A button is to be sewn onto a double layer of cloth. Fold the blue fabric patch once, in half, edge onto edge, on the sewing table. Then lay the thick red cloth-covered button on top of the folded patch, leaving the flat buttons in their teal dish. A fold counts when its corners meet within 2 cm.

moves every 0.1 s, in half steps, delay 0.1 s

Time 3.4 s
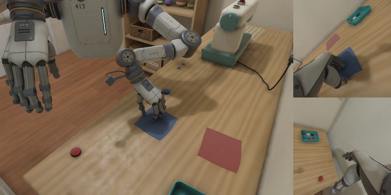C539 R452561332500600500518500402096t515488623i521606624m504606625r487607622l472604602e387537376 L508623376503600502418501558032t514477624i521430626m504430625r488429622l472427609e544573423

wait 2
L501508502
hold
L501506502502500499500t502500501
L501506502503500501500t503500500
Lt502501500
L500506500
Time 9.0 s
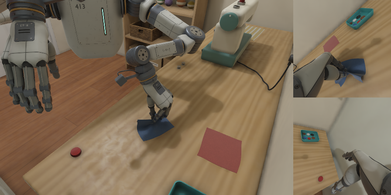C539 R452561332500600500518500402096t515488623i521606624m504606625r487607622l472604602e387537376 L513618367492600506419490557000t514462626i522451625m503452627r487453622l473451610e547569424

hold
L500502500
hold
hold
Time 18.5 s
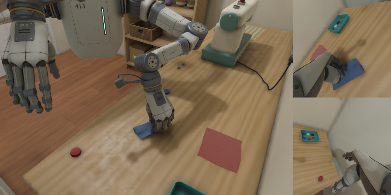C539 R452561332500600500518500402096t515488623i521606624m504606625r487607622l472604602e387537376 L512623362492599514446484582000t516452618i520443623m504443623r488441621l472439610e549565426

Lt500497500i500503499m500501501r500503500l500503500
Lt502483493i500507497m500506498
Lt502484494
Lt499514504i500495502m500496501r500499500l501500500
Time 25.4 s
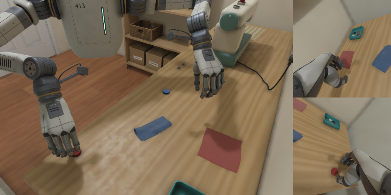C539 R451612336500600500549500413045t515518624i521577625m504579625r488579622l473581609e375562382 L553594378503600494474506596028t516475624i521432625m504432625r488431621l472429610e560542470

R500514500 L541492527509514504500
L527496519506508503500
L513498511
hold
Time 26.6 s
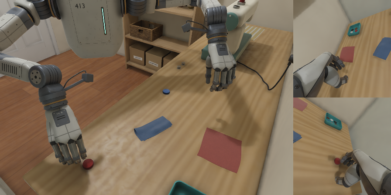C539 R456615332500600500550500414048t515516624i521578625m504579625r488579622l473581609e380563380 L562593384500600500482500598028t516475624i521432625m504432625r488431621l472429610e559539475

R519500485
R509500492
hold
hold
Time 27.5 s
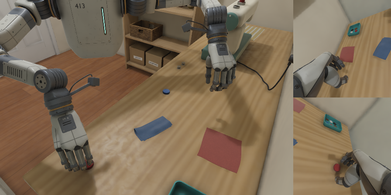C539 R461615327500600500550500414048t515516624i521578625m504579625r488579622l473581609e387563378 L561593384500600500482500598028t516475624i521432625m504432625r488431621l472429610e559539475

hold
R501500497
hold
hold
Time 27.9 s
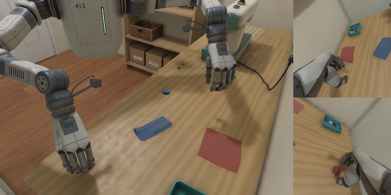C539 R462615326500600500550500414048t515516624i521578625m504579625r488579622l473581609e389563378 L561593384500600500482500598028t516475624i521432625m504432625r488431621l472429610e559539475

R500502500
R500514500
R498526501
R498530501
R501530502
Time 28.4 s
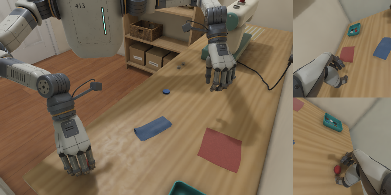C539 R462618326500600500550500414048t515516624i521578625m504579625r488579622l473581609e389564378 L561593384500600500482500598028t516475624i521432625m504432625r488431621l472429610e559539475

R501524502
R500518500
hold
hold
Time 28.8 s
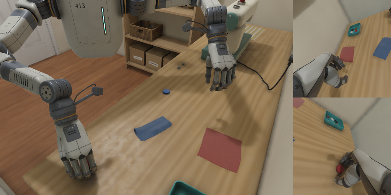C539 R462622326500600500550500414048t515515624i521578625m504578625r488579622l473581609e390566379 L561592384500600500482500598028t516475624i521432625m504432625r488431621l472429610e559539475

R498510501
R498508501
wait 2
Rt500505500i500495500m500495500r500495500l500496500
hold
Rr500495500l500496500
Rt500505500i500495500m500495500r500495500l500496500
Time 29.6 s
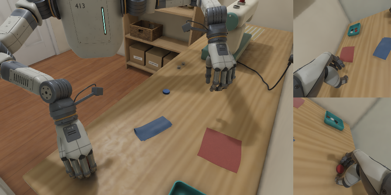C539 R462622326500600500550500414045t515515624i521575625m504575625r488575622l473578609e390566379 L561593384500600500482500598028t516475624i521432625m504432625r488431621l472429610e559539475

Rm500495500r500495500l500496500
Rt501501500i500495500m500495500r500495500l500496500
Ri500495500m500495500r500495500l500496500
Ri500495500m500495500r500495500l500495500
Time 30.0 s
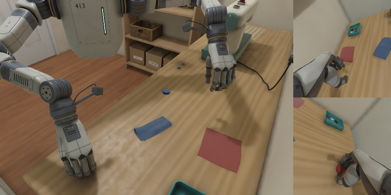C539 R462622326500600500550500414039t514516624i521571625m504569625r488570622l473574609e390566379 L561593384500600500482500598028t516475624i521432625m504432625r488431621l472429610e559539475

Ri500495500m500495500r500495500l500495500
R497508502i500494500m500495500r500495500l500495500
Rt500501500i500494500m500495500r500495500l500495500
Ri500493499m500495500r500495500l500495500
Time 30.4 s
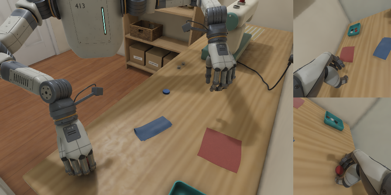C539 R463622326500600499550499414035t515515624i521568626m504563625r488563622l472568609e390566379 L561593384500600500482500598028t516475624i521432625m504432625r488431621l472429610e559539475

Ri500492499m500495500r500495500l500495500
Ri500492499m500495500r500494500l500495500
Ri500495500m500495500r500494500l500495500
Ri499500500m500495500r500494500l500494500
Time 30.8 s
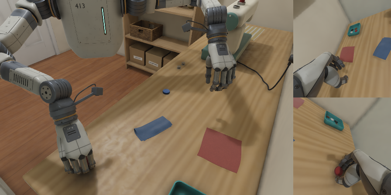C539 R462622326500600500550499414027t515517624i521561625m504557625r488557622l472562609e390566379 L561593384500600500482500598028t516475624i521432625m504432625r488431621l472429610e559539475

Rt500507499i500498499m500500499r500498500l500495500
Rt501514499i500496499m500500499
Rt501519497i500493498m500499498
Rm500496498
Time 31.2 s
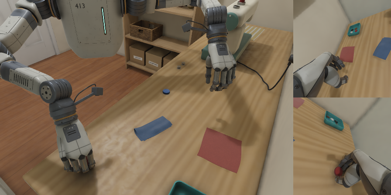C539 R462622326500600500550500414026t515517624i521560625m504556625r488553622l472555609e390566379 L561593384500600500482500598028t516475624i521432625m504432625r488431621l472429610e559539475

Rt501518497i499490497m500493498r500497500l500497500
hold
R498498501i499489497
R498482501
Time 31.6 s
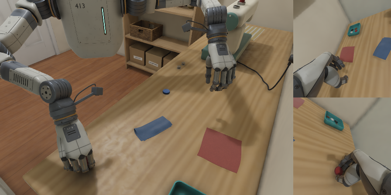C539 R462622326500600500550500414022t515520624i521559626m503555626r488551622l472553609e390566379 L561593384500600500482500598028t516475624i521432625m504432625r488431621l472429610e559539475

R508456507
R523432517
R544436533
R564460548
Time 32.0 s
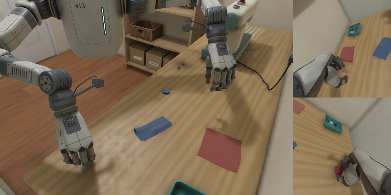C539 R464613327500600500550500413022t515520625i521559626m503555626r488550622l472552609e390562377 L561593384500600500482500598028t516475624i521432625m504432625r488431621l472429610e559539475

R578482559
R584494563
R585498564
R584500563
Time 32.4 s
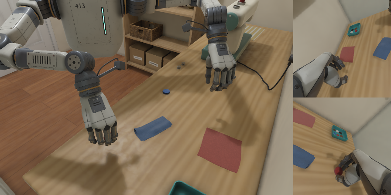C539 R480608339500600500550500414022t515520625i521559626m503555626r488550622l472552609e401560376 L561593384500600500482500598028t516475624i521432625m504432625r488431621l472429610e559539475

R584502563
R584502563e582508515
R581508562e577500518
R574522557e571492519
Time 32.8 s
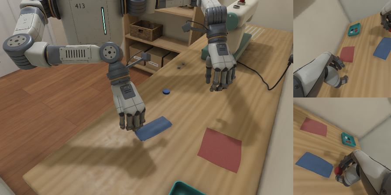C539 R498608353500600500550500414022t515520625i521559626m503555626r488550622l472552609e417561378 L561593384500600500482500598028t516475624i521432625m504432625r488431621l472429610e559540475

R556536542
R534548527
R516548512
R506538506
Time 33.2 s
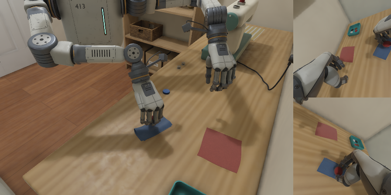C539 R511615362499600500550500413022t515520625i521559626m503555626r488550622l472552609e430562382 L561593384500600500482500598028t516475624i521432625m504432625r488431621l472429610e559540475

R501522502
R499510498
Rt502520496i500488497m501492498r500498500l500497500
R500500500
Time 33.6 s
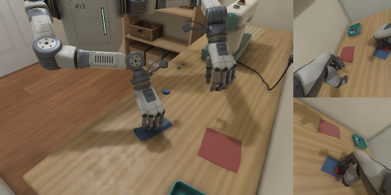C539 R511620363500600500550500414022t515520625i521559626m503555626r488550622l472552609e431565383 L561593384500600500482500598028t516475624i521432625m504432625r488431621l472429610e559540475

hold
hold
Rt501518497i499490497m500494497r500501500l500502500
Rt501510498i499502499m500505498r500507500l498510501
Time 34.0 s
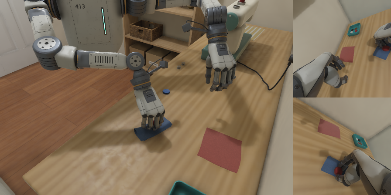C539 R511621363500600500550500414021t515520625i522559627m504555627r488548622l472549609e430565383 L561593384500600500482500598028t516475624i521432625m504432625r488431621l472429610e559540475

Rt500501499i500512499m500514499r499526502l499521501
Rt500497499i500515498m500517499r499528501l500522500
Ri499513498m501513499r500519499
Ri499508499m501509499l501508499
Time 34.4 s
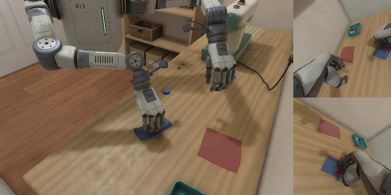C539 R511620363500600500550500414031t515522624i522569626m503567626r487569624l471567610e430565383 L561593384500600500482500598028t516475624i521432625m504432625r488431621l472429610e559540475

Ri499502500l501506499
Rm500502500
R500492500
R500478500
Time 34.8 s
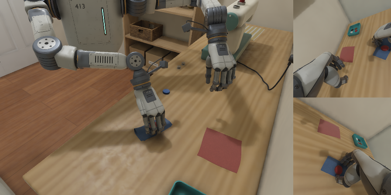C539 R511620363500600500550500414043t515518624i521576625m504575625r487575622l472577609e430565383 L561593384500600500482500598028t516475624i521432625m504432625r488431621l472429610e559540475

R497458499
R493438499
R479428500
R460428502e463452475
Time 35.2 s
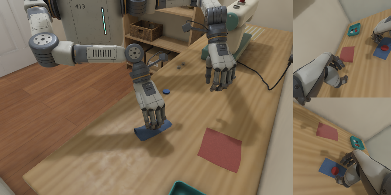C539 R511612363500600500550500413042t515518624i521575625m504575625r487576622l472578609e429560381 L561593384500600500482500598028t516475624i521432625m504432625r488431621l472429610e559540475

R443438500e446456473
R428450499e433468476
R428466502
R434474501
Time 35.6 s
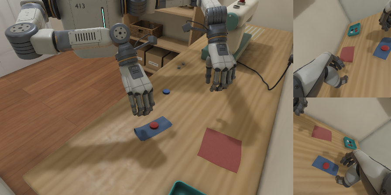C539 R499598363500600499550499414042t515518624i521575625m504575625r487576622l472578609e418552376 L561593384500600500482500598028t516475624i521432625m504432625r488431621l472429610e559540475

R447480500
R459486500
R473490501
hold
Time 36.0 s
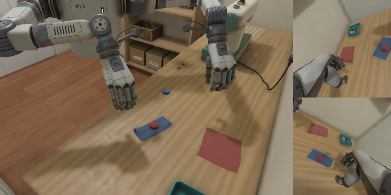C539 R487593363500600500550499413042t515518624i521575625m504575625r487576622l472578609e407549374 L561593384500600500482500598028t516475624i521432625m504432625r488431621l472429610e559540475

hold
hold
hold
hold
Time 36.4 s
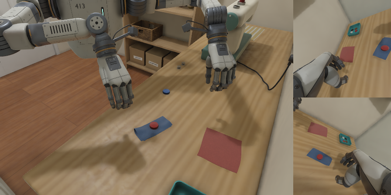C539 R486593363500600500550500414042t515518624i521575625m504575625r487576622l472578609e406549374 L561593384500600500482500598028t516475624i521432625m504432625r488431621l472429610e559540475

hold
hold
hold
hold
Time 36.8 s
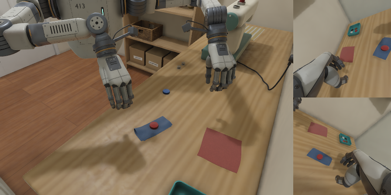C539 R486593363500600500550500413042t515518624i521575625m504575625r487576622l472578609e406549374 L561593384500600500482500598028t516475624i521432625m504432625r488431621l472429610e559540475

hold
hold
hold
hold
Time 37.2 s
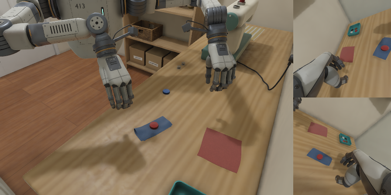C539 R486593363500600500550500413042t515518624i521575625m504575625r487576622l472578609e406549374 L561593384500600500482500598028t516475624i521432625m504432625r488431621l472429610e559540475

done
